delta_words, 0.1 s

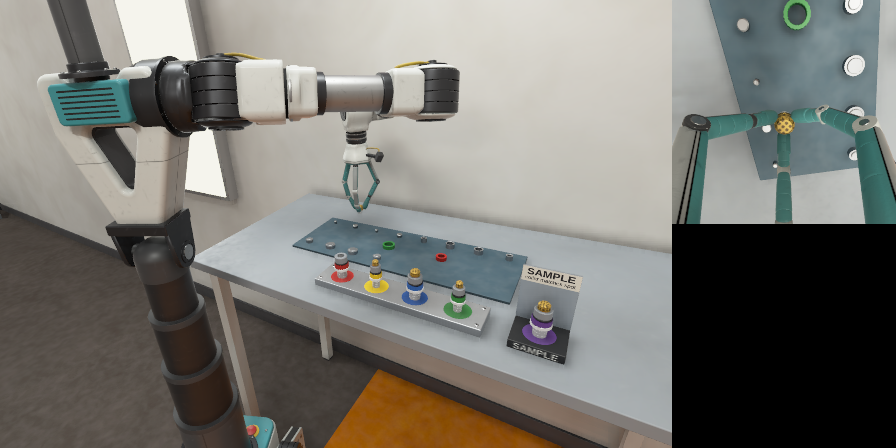R 39 455 1089, -1 100 1, -96 0 -29, 17, tips 0 -14 198, 13 7 199, -13 7 199. Base. Camera 561, -3 42 91, 100 8 0

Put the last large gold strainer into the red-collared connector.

R left 14 up 3 near 59 tipnear 1 tipleft 1 close 15t500506498i489494496m510495496 B500500500
